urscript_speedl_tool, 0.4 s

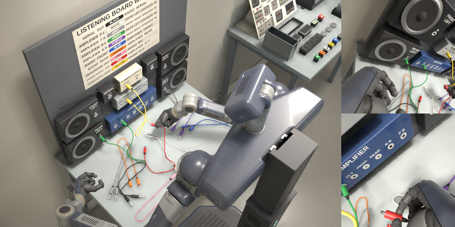R -45 1456 1060, -68 57 -46, -1 62 78, 1, tips 18 34 107, 19 56 109, 7 45 62, -10 43 55, -22 42 50. L -257 1378 744, 76 34 55, 64 -26 -72, 12, tips 18 -28 107, 17 -67 108, 6 -43 74, -10 -40 66, -22 -39 59. Base. Camera 1571, 2 79 62, 100 -2 0

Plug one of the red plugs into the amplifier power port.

speedl(in_tool([0.028, 0.014, 0.007, -0.03, 0.39, 0.63]), a=5) # right
rq_move(255) # right
set_thumb([0.000, 0.000, 0.000]) # right
set_index([0.000, 0.000, 0.000]) # right
set_middle([0.000, 0.000, 0.000]) # right
set_ring([0.000, 0.000, 0.000]) # right
set_little([0.000, 0.000, 0.000]) # right
speedl(in_tool([0.000, 0.000, 0.000, 0.00, 0.00, 0.00]), a=5) # left
rq_move(222) # left
set_thumb([0.000, 0.000, 0.000]) # left
set_index([0.000, 0.000, 0.000]) # left
set_middle([0.000, 0.000, 0.000]) # left
set_ring([0.000, 0.000, 0.000]) # left
set_little([0.000, 0.000, 0.000]) # left
set_base([0.000, 0.000, 0.000])
